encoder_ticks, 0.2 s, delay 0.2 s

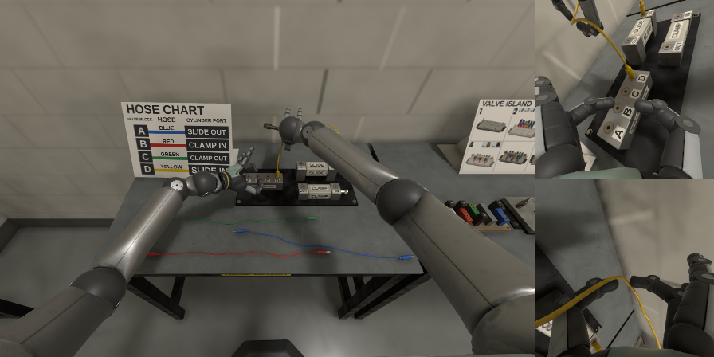R joints 60 11 -59 54 -19 -53 83, 858 -109 163, 76 -10 -65, 63 -17 76, 14, tips 0 -17 129, 23 89 139, 0 14 131, -23 91 138. L joints 30 19 -29 75 -42 -12 87, 696 15 97, 54 -71 -45, -83 -34 -44, 25, tips 0 22 129, 23 -100 132, 0 -21 130, -23 -101 130. Torso joints 848. Base. Camera 135 -2 721, 66 -2 -75, -3 -100 0
2730,2178,1380,2662,1827,1447,2991,14,0,-17,129,23,89,139,0,14,131,-23,91,138,2385,2262,1714,2897,1573,1912,3037,25,0,22,129,23,-100,132,0,-21,130,-23,-101,130,848,0,0,2048

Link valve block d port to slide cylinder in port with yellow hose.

2725,2186,1386,2686,1820,1432,2995,41,0,-31,130,23,103,129,0,28,131,-23,102,129,2315,2345,1696,3066,1660,1798,2951,25,0,22,129,23,-103,128,0,-21,130,-23,-102,130,848,0,0,2048
